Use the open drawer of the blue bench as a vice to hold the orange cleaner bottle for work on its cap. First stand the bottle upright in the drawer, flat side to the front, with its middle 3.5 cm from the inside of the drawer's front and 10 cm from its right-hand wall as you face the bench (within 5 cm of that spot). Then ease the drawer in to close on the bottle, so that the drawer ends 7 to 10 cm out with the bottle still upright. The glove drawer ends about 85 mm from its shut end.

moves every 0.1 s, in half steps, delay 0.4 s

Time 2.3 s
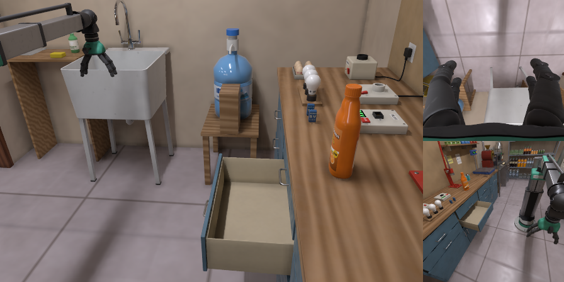C528 R362609638500600500401500512126t518426647i518574647m482574647r482426647e358547614

hold
R513500488502504500500
R530500471504512499500
R549500451506522499500
R564500436507530497500
R576498428509532498500
R576498426509532498500
R576498426509534496500
R576498426509534494500
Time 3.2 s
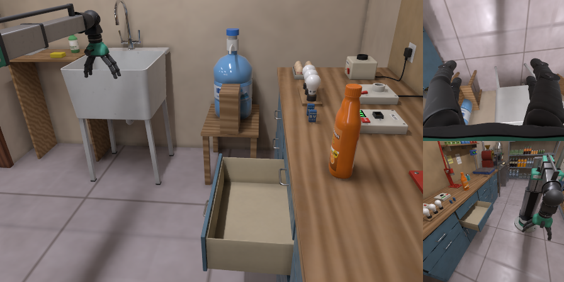C528 R372609629501600504404500527126t518426647i518574647m482574647r482426647e366547602

R576498426507532493500
R576498426507532493500
R576498426507534493500
R576496426506534493500
R576496428506532493500
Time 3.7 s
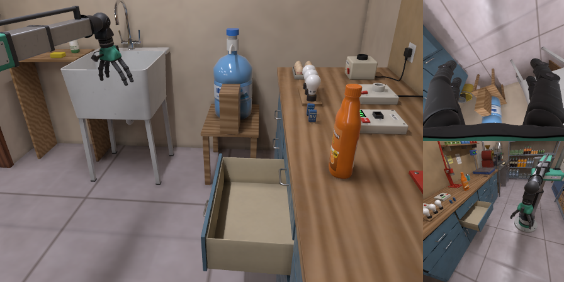C528 R394608608508599511417500556126t518426647i518574647m482574647r482426647e381547578

R576496428506532493500
R576496428506534491500
R574494427504534491500
R574494427504532491500
R576494428504532491500
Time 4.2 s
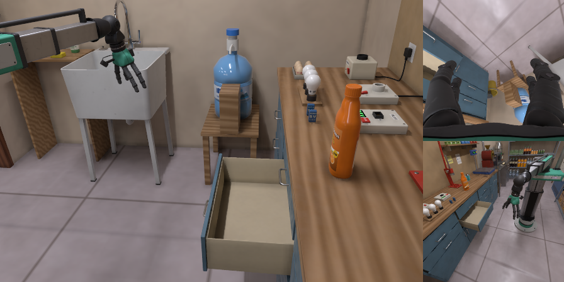C528 R416607588518597514439500579126t518426647i518574647m482574647r482426647e394547557

R576494428504534491500
R576494428502534490500
R576494428502532490500
R576494430500532490500
R576492428500534490500
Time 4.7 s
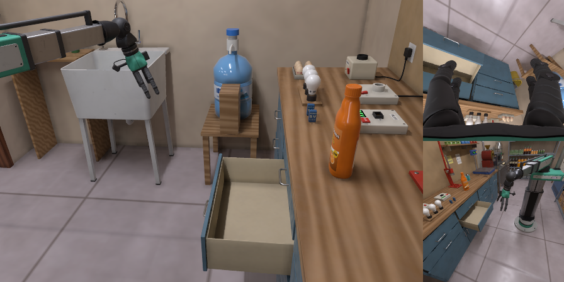C528 R437605568529595511468499595126t518426647i518574647m482574647r482426647e405547540

R576492428500534490500
R576492428498532489500
R576492430498532489500
R576492430498534489500
R576490430498534489500
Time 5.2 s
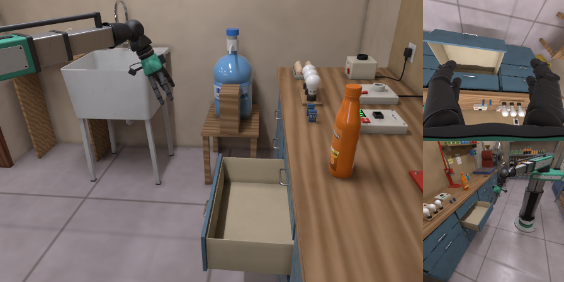C528 R459603547540592501499500600126t518426647i518574647m482574647r482426647e418547527

R568492438498530489500
R553492450498524491500
R535494468497514495500
R515496487
R503498496500502500500
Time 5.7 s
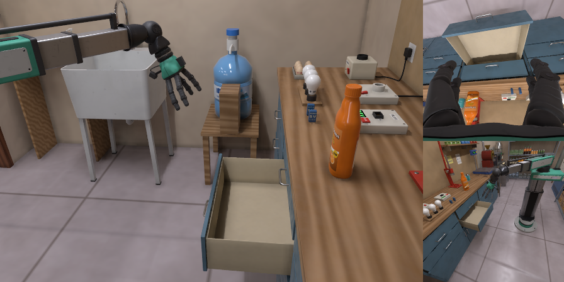C528 R480601528546588486530499595126t518426647i518574647m482574647r482426647e433547519

hold
hold
R520498484498498498500
R556494454497498495500
R578492436497498493500
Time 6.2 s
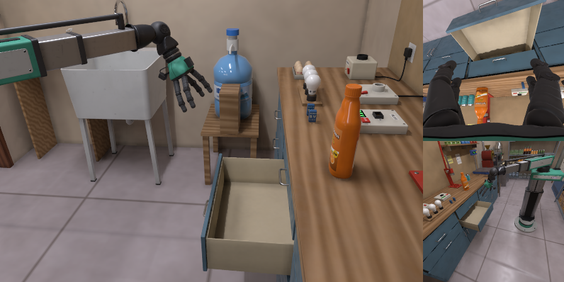C528 R484600523547587482536500593126t518426647i518574647m482574647r482426647e437547517

R583492433497496493500
R581492433497496493500
R581490433498496491500
R581490433498496491500
R581490435496496491500
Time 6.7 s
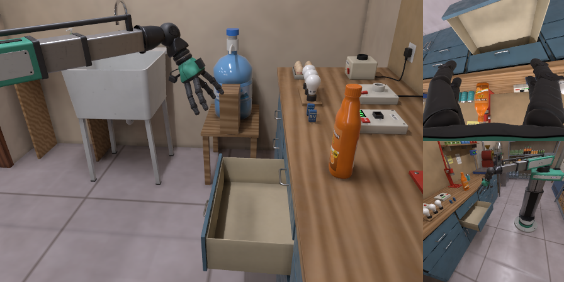C528 R499599511550584482534500594126t518426647i518574647m482574647r482426647e448547507

R583490435496496491500
R583490435497498493500
R581490433497498493500
R581488433498496491500
R581488433498496491500
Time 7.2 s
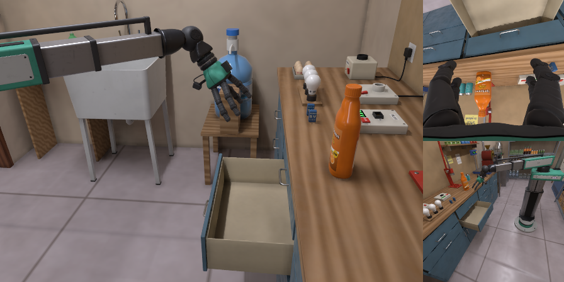C528 R523596492557580481531500595126t518426647i518574647m482574647r482426647e465547492

R581490433498496491500
R581490435498498491500
R581490435498498491500
R572492445497498493500
R557494463499498496500
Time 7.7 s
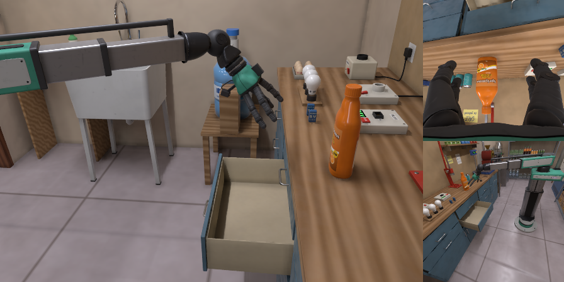C528 R546593474563576482527500596126t518426647i518574647m482574647r482426647e484547476

R535494481
R514496491
hold
hold
hold
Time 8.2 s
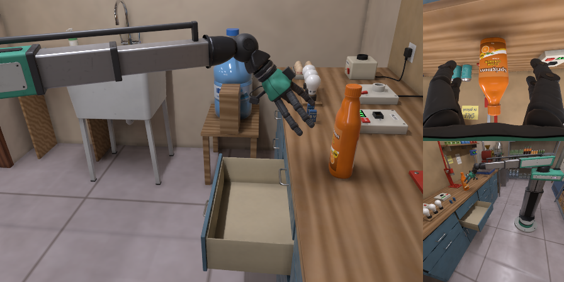C528 R563592461567572482526500597126t518426647i518574647m482574647r482426647e498547465

hold
R500500502
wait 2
R504500499t500501500i500499500m500499500r500501500
R526500493500496500500t500503501i500496502m500496502r500504502
R550500486500492500500t500513504i500480505m500480505r500520505
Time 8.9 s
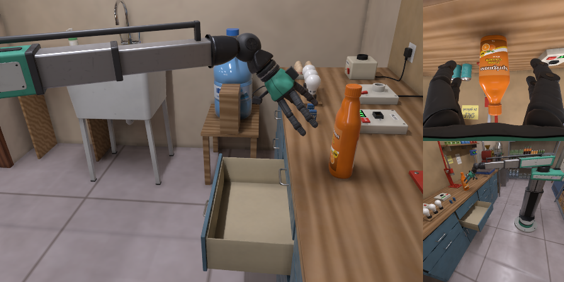C528 R563591461567572482526500597126t518426647i518574647m482574647r482426647e498547465

R570500479500492500500t500503501i500496501m500496501r500504501
R578500477500492500500t500512503i500481504m500481504r500519504
R571500480t500495497i500508496m500508496r500492496
R556500487t500504501i500494501m500494501r500506501
R538500492t500494497i500511496m500511496r500489496
R526500495t500496498i500508497m500508497r500492497
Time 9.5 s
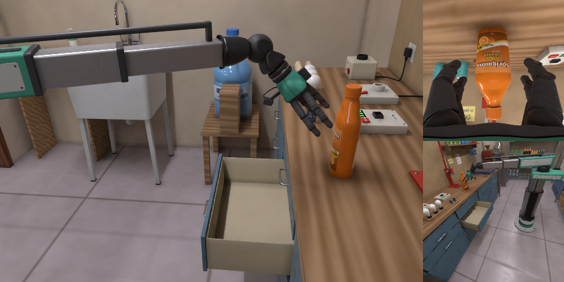C528 R575591458568572485521500598113t518434649i518563650m482563650r482437650e512547460

hold
R502498500
hold
R500500500
Rt500506500i500496500m500496500r500504500
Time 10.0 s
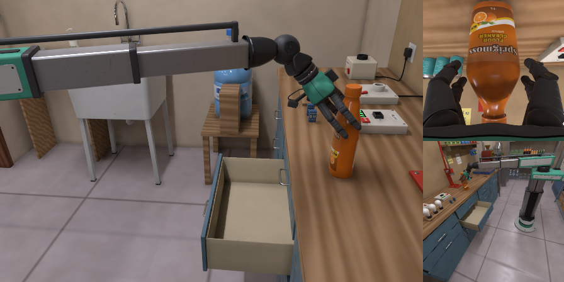C528 R588592455568572486519500598120t518432647i518567648m482567648r482433648e522547458

Ri500495500m500495500r500505500
Rt500505500i500495500m500495500r500505500
Rt500502500i500495500m500495500r500505500
Ri500495500m500495500r500505500
Rt500502500i500495500m500495500r500505500
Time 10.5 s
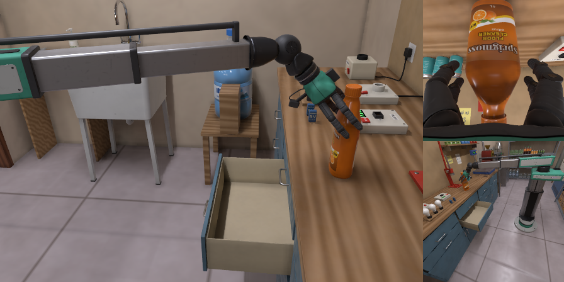C528 R588591455568572486519500598115t518435647i518566647m482566647r482434647e522547458

Rt500503500i500495500m500495500r500505500
Rt500503500i500495500m500495500r500505500
Rt500503500i500495500m500495500r500505500
Rt500503500i500495500m500495500r500505500
Rt500504500i500495500m500495500r500505500
Rt500504500i500495500m500495500r500505500
Rt500504500i500499500m500495500r500505500
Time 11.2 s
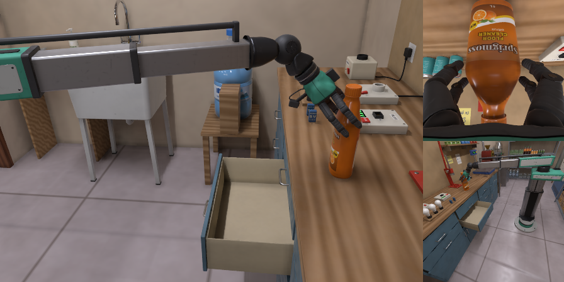C528 R588591455568572486519500598100t518440647i518557647m482557647r482443647e522547458

Rt500504500m500495500r500505500
Rt500499500m500495500r500501500
Rt500505500i500491500m500492500r500508500
Rt500518500i500473499m500475498r500525498
Rt500530497i500458493m500460492r500542492
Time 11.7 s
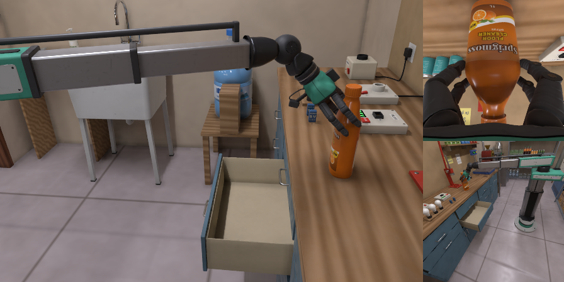C528 R588591455568572486520500598092t518446647i518554646m482549646r482450646e522547458

Rt500533496i500453491m500455489r500546490
R500500500
R500490500r500544490e498490498
R500476500e498476498
R500460500e498464500
R496460499e498466500
R496470501e496478499
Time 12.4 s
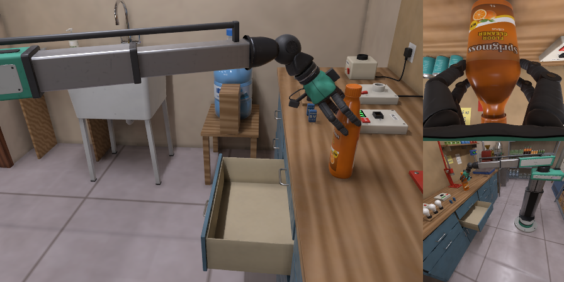C528 R588591455568572486520500598087t519448646i518551646m482546647r482453647e522546458

Re496494499
hold
hold
hold
hold
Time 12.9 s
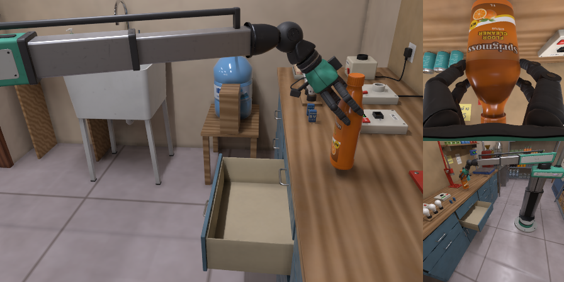C528 R588583455568572486519500598087t519448646i518551646m482546647r482453647e522539458

R474496505500498498500
R449496512
R419496518
R404498521500498500500
R396498522
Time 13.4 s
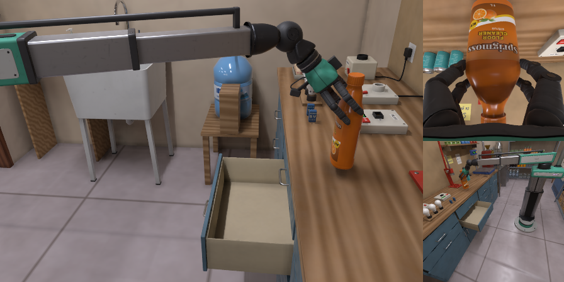C528 R586584456568572487519500598087t519448646i518551646m482546647r482453646e520539458

R395498524500498500500
R395498525500496500500
R397498524
R395498524500498500500
R395500525i501454491m501457490r501544490
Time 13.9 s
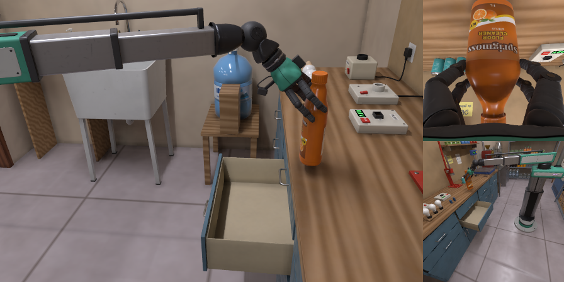C528 R561583461568572488517500599087t519448646i518551646m482546647r482453647e495539462

R397500526500498500500
R397498524500496500500
R397498524
R400500522500498500500i501454491m501458490r501544490
R412500521i501454491m501458490r501544490
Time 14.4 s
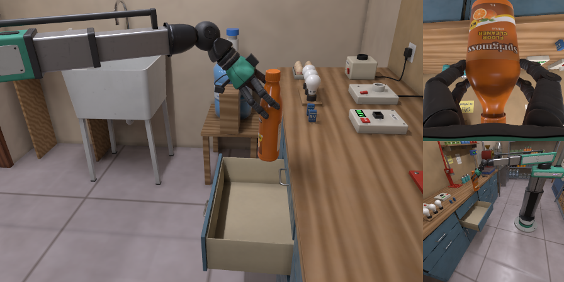C528 R533583468569572490515500599087t519448646i518551646m482546647r482453647e467539466

R427500516500498500500i501454491m501457490r501544490
R447500512i501454491m501458490r501544490
R464498507i501454491m501458490r501544490
R481498504i501454491m501458490r501544490
Ri501454491m501458490r501544490
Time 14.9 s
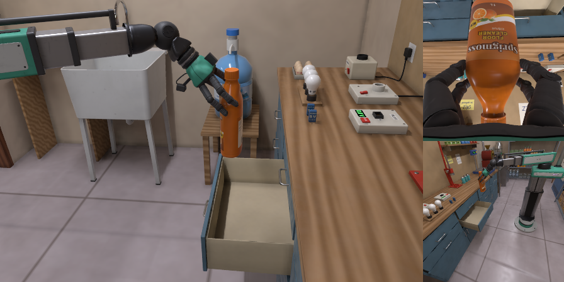C528 R508583474569572491513500599087t519448646i518551646m482546647r482453647e443539469

Ri501454491m501458490r501544490
Ri502454491m502458490r502544490
Ri502454491m502458490r502544490
Ri502454491m502458490r502544490
R498500500i502454491m502458490r502544490e496506499
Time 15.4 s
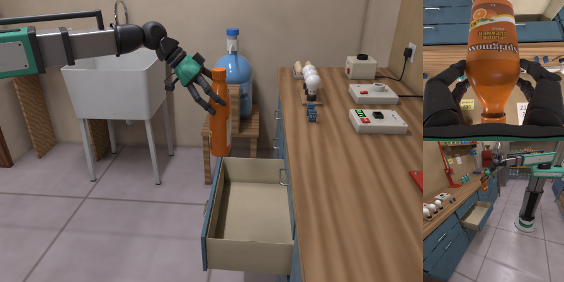C528 R503583475569572491512500599087t519448646i518551646m482546647r482453647e438539470

R498504500i502454491m502458490r502544490e496510499
R498512500i502454491m502458490r502544490e496518499
R496518499i502454491m502458490r502544490e496524499
R496524499i502454491m502458490r502544490e496530499
R498530500i502454491m502458490r502544490e498534500
R498536500i502454491m502458490r502544490e500538500
R498542500t498532496i502454490m502458489r502544489e500540500
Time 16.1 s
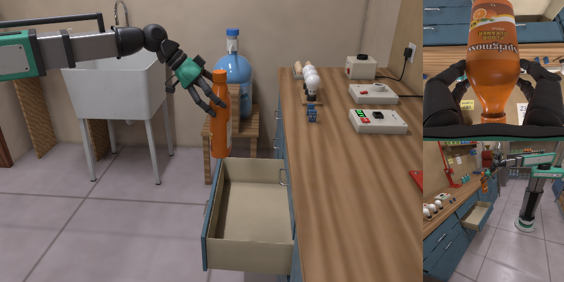C528 R503586475569572491512500599087t519448646i518551646m482546647r482453647e438542469

R496548499i502454490m502458489r502544489e502542500
R496550501i502454491m502458490r502544490e502542500
R498548502i502454491m502457490r502544490e500542500
R498546500i502454491m502457490r502544490e500542500
R498546500i502454491m502457490r502544490e500542500
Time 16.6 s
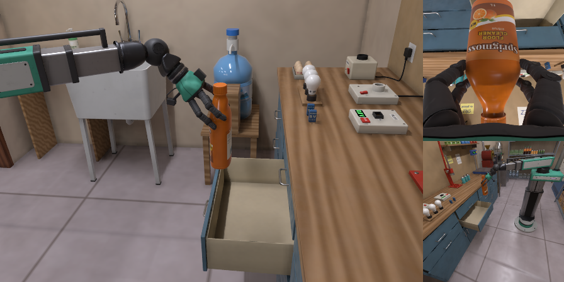C528 R503597475568573491512500599087t519448646i518551646m482546647r482453646e439552469

R496548499i502454490m502457489r502544489e500542500
R496546499i502454490m502457489r502544489e498542500
R498546500i502454491m502457490r502544490e498542500
R498546500i502454491m502457490r502544490e500542500
R498546500i502454491m502457490r502544490e498542500
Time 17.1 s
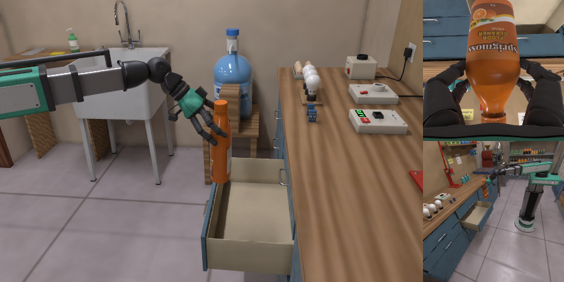C528 R503610475568573492512500599087t519448646i518551646m482546647r482453647e439565469

R496546499i502454490m502457489r502544489e498542500
R496546501i502454490m502457489r502544489e498542500
R498546502i502454491m502457490r502544490e500542500
R498548500i502454491m502457490r502544490e500542500
R498548500i502454490m502457489r502544489e500542500
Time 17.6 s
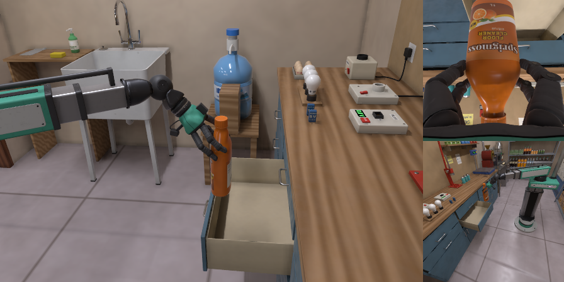C528 R503622475568573492512500599087t519448646i518551646m482546647r482453647e439577469

R496546499i502454490m502457489r502544489e498542500
R496546499i502454490m502457489r502544489e498542500
R498546500i502454491m502457490r502544490e500542500
R498548500i502454491m502457490r502544490e500542500
R498548500i502454490m502457489r502544489e500542500
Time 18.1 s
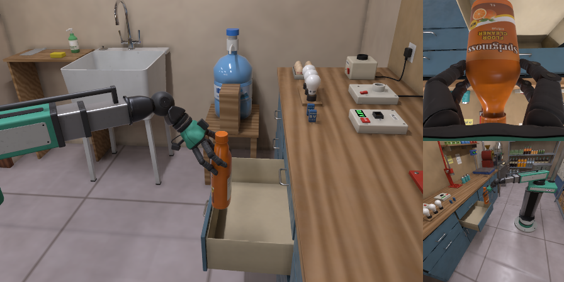C528 R503635475568573492512500599087t519448646i518551646m482546647r482453646e439590469

R498546500i503454490m502457489r502544489e500542500
R498546502i503454490m502457489r502544489e498542500
R496546501i503454491m503457490r503544490e498542500
R496548499i503454491m503457490r503544490e500542500
R498546500i503454490m503457489r503544489e500542500
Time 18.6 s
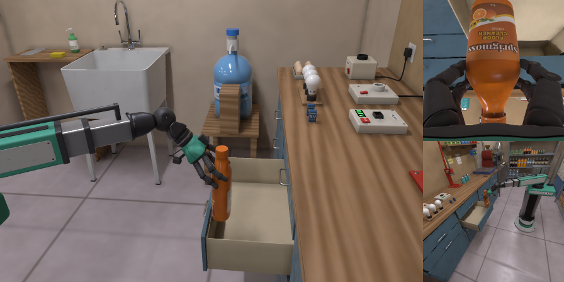C528 R503647475568573492512500599087t519448646i518551646m482546647r482453646e439602469

R498546500i503454490m503457489r503544489e500542500
R498546500i503454490m503457489r503544489e498542500
R498548500i503454491m503457490r503544490e500542500
R498548500i503454491m503457490r503544490e500542500
R496546499i503454490m503457489r503544489e498542500
